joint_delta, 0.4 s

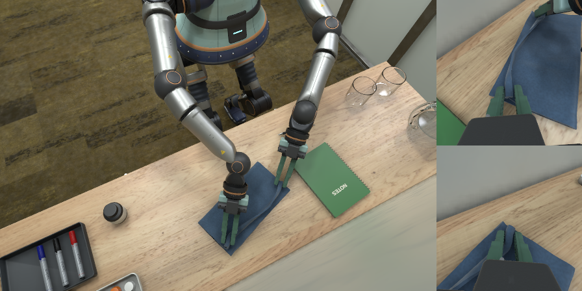R joints 83 19 -111 42 45 -52 89, 736 -335 754, 65 -46 -61, -59 -81 -2, 16. L joints 78 0 -94 47 78 -32 7, 655 -108 756, 52 -52 -67, -71 -71 0, 16. Torso joints 201. Camera 828 -391 1592, -40 17 -90, 44 90 -2

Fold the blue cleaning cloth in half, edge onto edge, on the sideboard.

R515513505530504480497514 L512514499529489490523514
